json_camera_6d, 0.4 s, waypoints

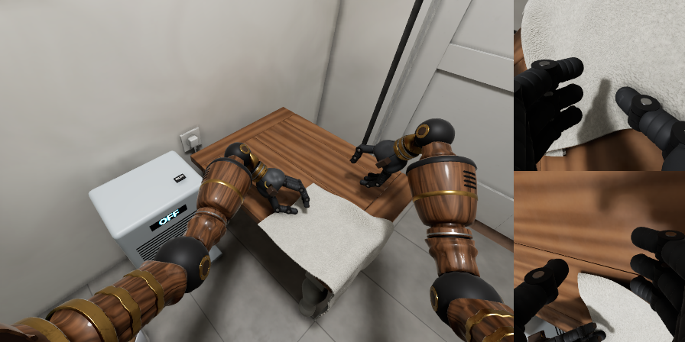R 323 -6 792, -34 32 88, 57 82 -7, 50, tips 0 -35 145, 23 33 147, 0 33 146, -23 33 146. L 124 102 769, 76 62 20, -65 71 26, 26, tips 0 23 145, 23 -21 146, 0 -21 146, -23 -21 146. Head 3 46. Camera 1104, 0 -70 -72
{"right": {"position": [0.323, -0.006, 0.792], "rotation": [0.744, -0.479, 0.465, 0.572, 0.817, -0.074], "gripper": 0.050, "thumb": [0.000, -0.035, 0.145], "index": [0.023, 0.033, 0.147], "middle": [0.000, 0.033, 0.146], "ring": [-0.023, 0.033, 0.146]}, "left": {"position": [0.124, 0.102, 0.769], "rotation": [-0.020, 0.331, -0.943, -0.650, 0.712, 0.264], "gripper": 0.026, "thumb": [0.000, 0.023, 0.145], "index": [0.023, -0.021, 0.146], "middle": [0.000, -0.021, 0.146], "ring": [-0.023, -0.021, 0.146]}, "head": [0.050, 0.798]}

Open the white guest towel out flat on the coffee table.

{"right": {"position": [0.323, -0.007, 0.793], "rotation": [0.744, -0.479, 0.466, 0.572, 0.817, -0.075], "gripper": 0.050, "thumb": [0.000, -0.035, 0.145], "index": [0.023, 0.033, 0.147], "middle": [0.000, 0.033, 0.146], "ring": [-0.023, 0.033, 0.146]}, "left": {"position": [0.129, 0.113, 0.762], "rotation": [-0.048, 0.286, -0.957, -0.631, 0.734, 0.251], "gripper": 0.033, "thumb": [0.000, 0.030, 0.146], "index": [0.023, -0.021, 0.146], "middle": [0.000, -0.022, 0.147], "ring": [-0.023, -0.021, 0.146]}, "head": [0.050, 0.799]}
